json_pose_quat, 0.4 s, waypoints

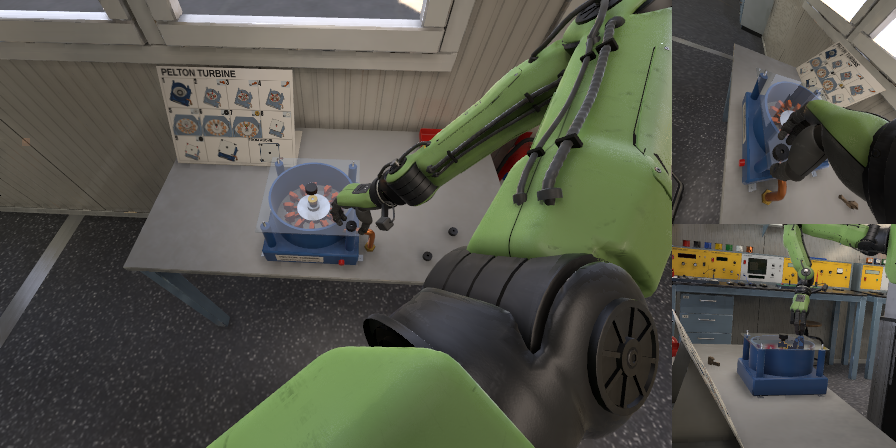R 372 -292 177, -4 3 -100, 95 30 -3, 39, tips 15 20 125, 24 74 125, 6 74 125, -10 40 66. Base. Head -37 57. Camera 105 -43 746, 43 -33 -84, -61 -80 0
{"arm": {"position": [0.372, -0.292, 0.177], "rotation": [0.026, -0.592, -0.805, 0.002], "gripper": 0.039, "thumb": [0.015, 0.020, 0.125], "index": [0.024, 0.074, 0.125], "middle": [0.006, 0.074, 0.125], "ring": [-0.010, 0.040, 0.066]}, "base": [0.000, 0.000, 0.000], "head": [-0.651, 1.001]}

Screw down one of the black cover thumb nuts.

{"arm": {"position": [0.374, -0.292, 0.174], "rotation": [0.003, -0.375, -0.927, -0.005], "gripper": 0.040}}
